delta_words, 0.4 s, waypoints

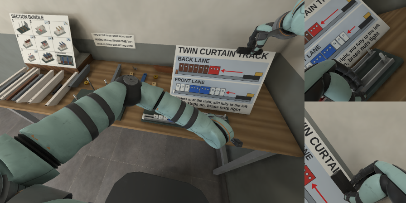R 363 237 428, 13 97 19, 11 -21 97, 12, tips 13 27 105, 18 51 105, 4 51 105. L 245 508 250, 15 99 5, -27 9 -96, 15, tips 12 -26 104, 18 -53 106, 3 -53 106. Base. Head 12 46. Camera 548, -2 78 62, 100 2 0

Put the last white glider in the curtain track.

R right 0 close 12t501511497i500494498m500495498 L left 11 away 2 tipaway 0 open 1t500500500i500500500m500500500 B500500500 E501500
